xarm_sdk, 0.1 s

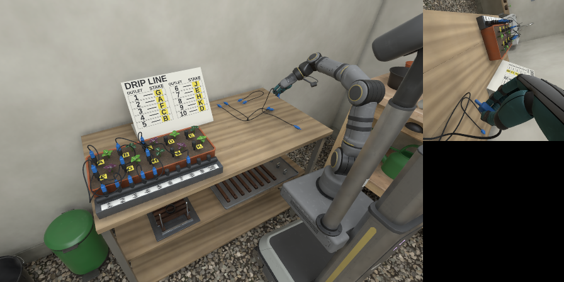R 517 6 1019, 48 5 -88, -4 100 4, 8, tips 13 30 104, 17 50 105, 4 50 105. Base. Camera -296 741 1544, 71 -32 -63, -41 -91 0
arm.set_servo_cartesian([516.6, 6.5, 1018.8, 177.6, 28.8, -178.6])
arm.set_gripper_position(83)
arm.move_thumb(12.8, 29.5, 104.3)
arm.move_index(17.1, 49.7, 105.4)
arm.move_middle(3.9, 50.3, 105.4)
base.move(0.0, 0.0, 0.0)

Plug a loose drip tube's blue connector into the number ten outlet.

arm.set_servo_cartesian([526.4, 8.9, 1059.6, 177.2, 40.4, -178.0])
arm.set_gripper_position(0)
arm.move_thumb(13.8, 45.5, 99.3)
arm.move_index(17.0, 37.9, 100.6)
arm.move_middle(3.9, 44.3, 102.4)
